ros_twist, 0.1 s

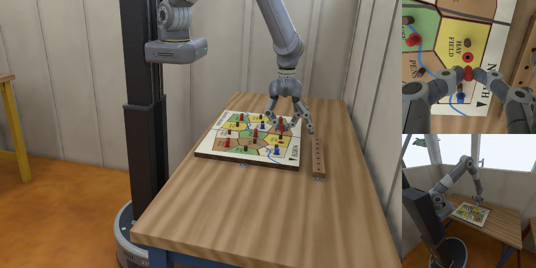R 552 -218 91, 3 0 -100, 100 5 3, 8, tips 0 -18 175, 30 95 176, 0 14 178, -30 94 176. Base. Camera 586 -1352 517, -27 88 -39, 96 29 1

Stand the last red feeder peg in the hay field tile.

twist: {linear: {x: 0.001, y: 0.006, z: -0.020}, angular: {x: -0.05, y: -0.03, z: 0.00}}
gripper: {position: 0.000}
thumb: {thumb_x: 0.000, thumb_y: 0.000, thumb_z: 0.000}
index: {index_x: 0.000, index_y: 0.000, index_z: 0.000}
middle: {middle_x: 0.000, middle_y: 0.000, middle_z: 0.000}
ring: {ring_x: 0.000, ring_y: 0.000, ring_z: 0.000}
cmd_vel: {linear: {x: 0.000, y: 0.000}, angular: {z: 0.00}}
